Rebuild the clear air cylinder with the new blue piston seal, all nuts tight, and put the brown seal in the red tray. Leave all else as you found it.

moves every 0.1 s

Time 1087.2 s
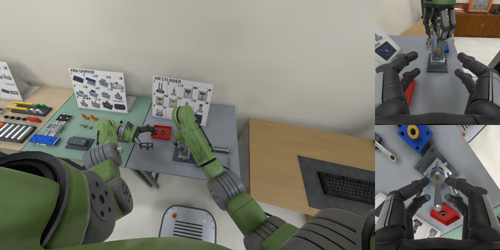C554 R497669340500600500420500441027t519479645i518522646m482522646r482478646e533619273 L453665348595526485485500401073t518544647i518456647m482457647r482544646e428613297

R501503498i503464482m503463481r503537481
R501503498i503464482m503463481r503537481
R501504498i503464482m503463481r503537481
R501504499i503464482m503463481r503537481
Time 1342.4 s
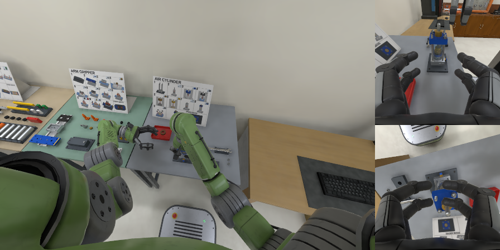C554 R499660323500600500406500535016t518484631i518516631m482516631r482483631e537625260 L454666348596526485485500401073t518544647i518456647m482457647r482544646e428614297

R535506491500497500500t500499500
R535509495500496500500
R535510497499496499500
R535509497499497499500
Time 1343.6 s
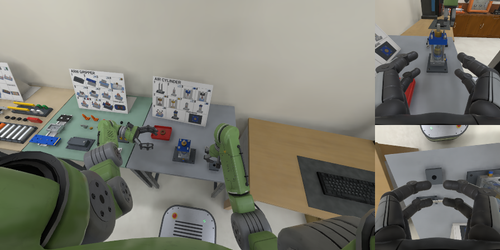C554 R539673319499600499402499522018t518483630i518517631m482517631r482483631e550633246 L453666348595526485485500401073t518544647i518456647m482457647r482544646e427614297

R530522501501498500500
R530522501501498500500
R529522502500498499500
R529523502500497499500
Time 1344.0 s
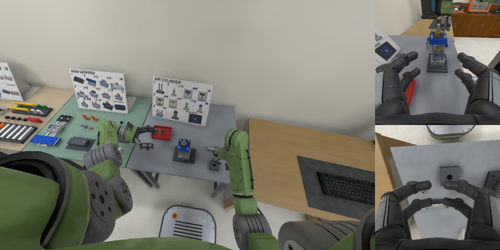C554 R552684320499600499402500518018t518483630i518517631m482517631r482483631e552636245 L453666348595526485485500401073t518544647i518456647m482457647r482544646e427614297

R528523502
R524525501501498500500
R520526500
R514527499
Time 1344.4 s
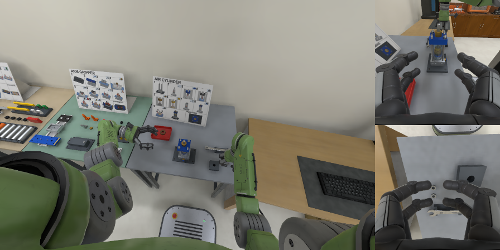C554 R562694321499600499401499515018t518483630i518517631m482517631r482483631e553638245 L453666348595526485485500401073t518544647i518456647m482457647r482544646e427614297

R508526499
R504520499
R502512499
R501505499
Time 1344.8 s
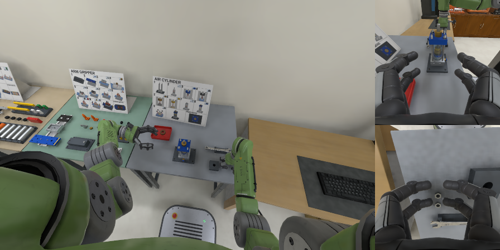C554 R564703321499600499401500515018t518483630i518517631m482517631r482483631e553640245 L453666348595526485485500401073t518544647i518456647m482457647r482544646e427614297

hold
hold
hold
R500502499
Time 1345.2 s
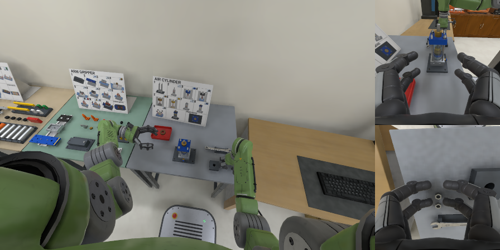C554 R564704321500600500401500515018t518483630i518517631m482517631r482483631e553640245 L453666348595526485485500401073t518544647i518456647m482457647r482544646e427614297

R499504500
R499505500
R500504499
R501503498
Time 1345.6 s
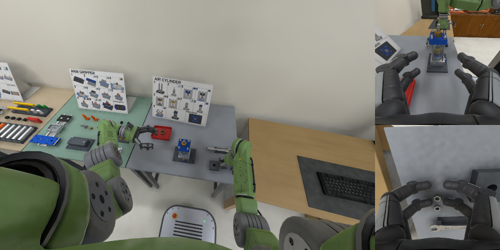C554 R564706321500600500401500515018t518483630i518517631m482517631r482483631e553640245 L453666348595526485485500401073t518544647i518456647m482457647r482544646e427614297

R501502498
hold
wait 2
Rt500505500i500495500m500494500r500505500
hold
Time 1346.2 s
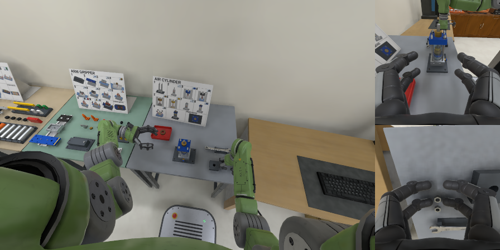C554 R564706321500600500401500515016t518484631i518516631m482516631r482484631e553640245 L453666348595526485485500401073t518544647i518456647m482457647r482544646e427614297

R500500499t500505500i500495500r500505500
Rt500503500i500495500m500494499r500505500
Rt500503500i500495500m500499499r500501500
Rt500503500i500495500r500500499
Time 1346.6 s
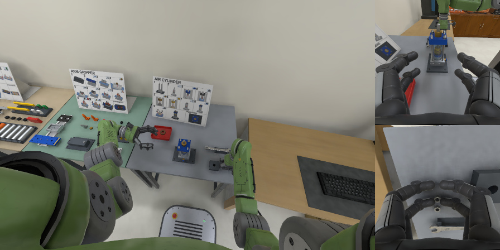C554 R564706321500600500401500515004t518489631i518510631m482511631r482487631e553640245 L453666348595526485485500401073t518544647i518456647m482457647r482544646e427614297

R501501499t500504500i500495500r500500499
Rt500504500i500495500
Rt500504500
Rt500501499i500497498m500497499r500503499
Rt500502498i500495496m500495498r500505498
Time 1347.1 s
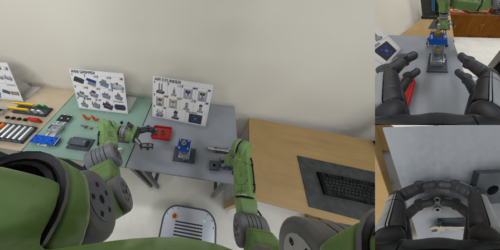C554 R564706321500600500401500515000t518493631i518506631m482511630r482487630e553640245 L453666348595526485485500401073t518544647i518456647m482457647r482544646e427614297

Rt500503497i500494496m500494498r500507498
hold
Ri500494497m500493497r500507497
Ri500493497
Rt500504498i500493496m500491496r500508496
Rt500505497i500492495m500491495r500509495
Ri500491495m500490495r500510495
Rt500506496i500491494m500489494
Ri500490494m500488494r500511494
Rt500507495i500489493m500487493r500512493
R500499499r500513493
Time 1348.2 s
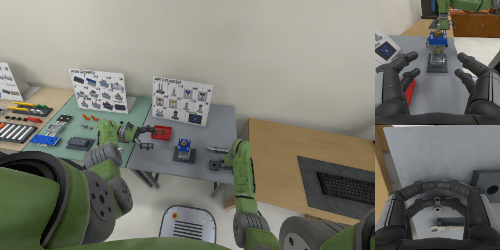C554 R564706321500600500401500515000t518493630i518505630m482511631r482488630e553640245 L453666348595526485485500401073t518544647i518456647m482457647r482544646e427614297

R500497499t500508495i500488492m500486492r500514492
R501494499i500487492m500485492
R501491499t500509494i500486491m500484491r500515491
R501491499i500486490m500484490r500516490
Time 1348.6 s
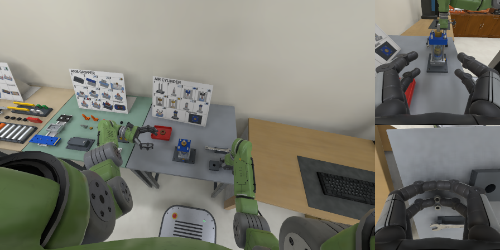C554 R564704321500600500401500515000t518493630i518505630m482511631r482487631e553640245 L453666348595526485485500401073t518544647i518456647m482457647r482544646e427614297

Rt500510493i500485489m500483489r500517489
Ri500485489m500482488r500518489
Rt500510493i500484489
Rt500511493i500483488m500481487r500519488
R500498499500499500500t500511492r500520487
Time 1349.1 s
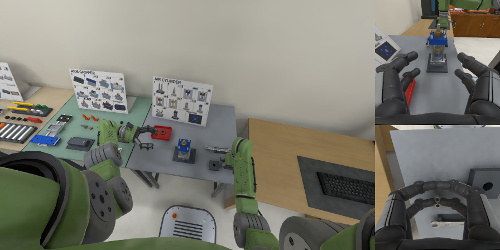C554 R564703321500600500401500515000t518494630i518504630m482511631r482487631e553640245 L453666348595526485485500401073t518544647i518456647m482457647r482544646e427614297

R500494499500498500500i500482487m500480486
R499487499500496500500t500512492i500481486m500479485r500521486
R497479499500494500500t500512491m500478484r500522485
R493474499500490500500t500513491i500480485
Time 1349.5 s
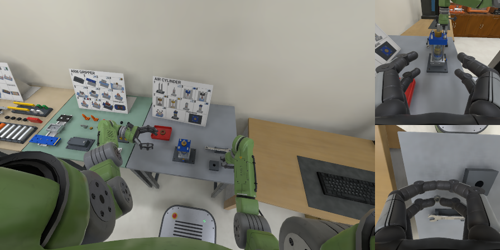C554 R563697321500600500400500508000t518494629i518504630m482511631r482487631e553639245 L453666348595526485485500401073t518544647i518456647m482457647r482544646e427614297

R488470500500487500500t500513490i500480484m500477483r500523484
R483470501500486500500t500514490i500479483r500524483
R480471502500485500500i500478483m500476482
R478473502499483500500t500514489i500478482m500475481r500525482
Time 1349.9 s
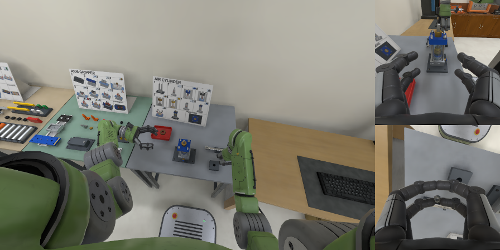C554 R556684322500600500401500487000t518494629i518504630m482511631r482488631e552636245 L453666348595526485485500401073t518544647i518456647m482457647r482544646e427614297

R477473502499483500500t500515489i500477482r500526482
R477473501500483500500i500477481m500474480r500526481
R477474501500484501500t500516488i500476480m500473479r500527480
R477475502500483501500r500527479
